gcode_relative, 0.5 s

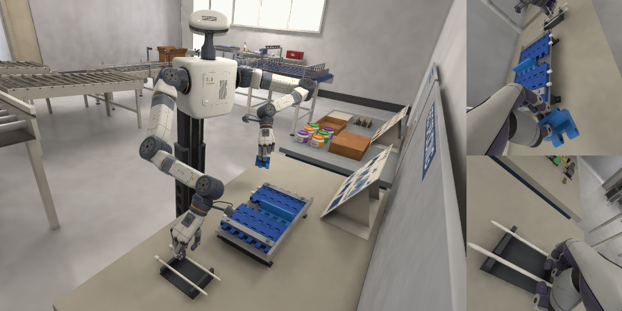R 632 -453 48, 0 0 -100, 19 -98 0, 12, tips 18 28 106, 18 66 108, 6 43 75, -10 40 67, -22 39 60. L 408 89 150, 10 10 -99, -69 72 0, 5, tips 15 -36 124, 24 -56 126, 6 -57 125, -10 -42 56, -22 -42 51. Base. Camera 1164 -765 709, -67 59 -44, 63 77 8

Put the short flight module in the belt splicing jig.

T1 G91 G1 X0.0 Y0.0 Z0.0 A0.0 B0.0 C0.0 S11.9
T2 G91 G1 X70.8 Y-83.9 Z0.4 A0.1 B-0.1 C-13.0 S0.0
